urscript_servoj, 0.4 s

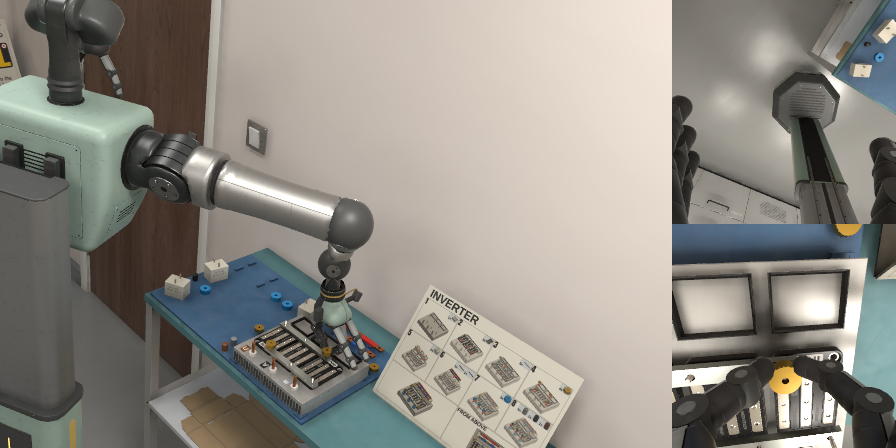R joints 26 88 -61 106 -60 -16 -142, 315 -542 90, -3 -11 -99, -39 -91 11, 13, tips 0 -16 144, 23 97 134, 0 14 145, -23 97 134. L joints 150 38 -119 114 -84 46 -114, 438 208 547, 0 0 -100, 0 -100 0, 126, tips 0 76 145, 23 -74 147, 0 -74 147, -23 -74 147. Torso joints 922. Base. Camera -1084 -877 1239, 84 22 -49, 33 -94 14
servoj([0.4497, 1.5398, -1.0646, 1.8508, -1.0393, -0.2847, -2.4796]) # right
rq_move(230) # right
set_thumb([0.000, -0.016, 0.144]) # right
set_index([0.023, 0.097, 0.134]) # right
set_middle([0.000, 0.014, 0.145]) # right
set_ring([-0.023, 0.097, 0.134]) # right
servoj([2.6264, 0.6557, -2.0841, 1.9830, -1.4602, 0.8025, -1.9867]) # left
rq_move(0) # left
set_thumb([0.000, 0.076, 0.145]) # left
set_index([0.023, -0.074, 0.147]) # left
set_middle([0.000, -0.074, 0.147]) # left
set_ring([-0.023, -0.074, 0.147]) # left
set_torso([0.922])
set_base([0.000, 0.000, 0.0000])

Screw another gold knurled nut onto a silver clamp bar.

servoj([0.6449, 1.5119, -1.2392, 1.7782, -1.1062, -0.1814, -1.7290]) # right
rq_move(212) # right
set_thumb([0.000, -0.020, 0.146]) # right
set_index([0.023, 0.103, 0.129]) # right
set_middle([0.000, 0.019, 0.148]) # right
set_ring([-0.023, 0.103, 0.129]) # right
servoj([2.6212, 0.6471, -2.0857, 1.9742, -1.4584, 0.8025, -1.9881]) # left
set_base([0.000, 0.000, -0.0011])
